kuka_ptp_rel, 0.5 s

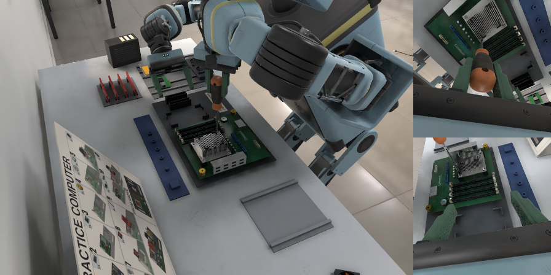R joints 80 65 -50 129 -69 56 -41, 397 -137 130, 0 82 -57, 100 1 0, 90. L joints 152 19 -94 121 119 -80 141, 331 26 209, 0 -1 -100, 67 -74 1, 31. Torso joints 355. Base. Camera 659 735 732, -29 -69 -66, -92 40 -2

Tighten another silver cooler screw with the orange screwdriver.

R: PTP_REL {A1 0.01, A2 -0.04, A3 0.00, A4 -0.08, A5 0.02, A6 0.04, A7 -0.03}
L: PTP_REL {A1 -0.35, A2 -0.14, A3 -0.30, A4 0.17, A5 -0.51, A6 0.32, A7 0.20}
L: GRIP(0.0)
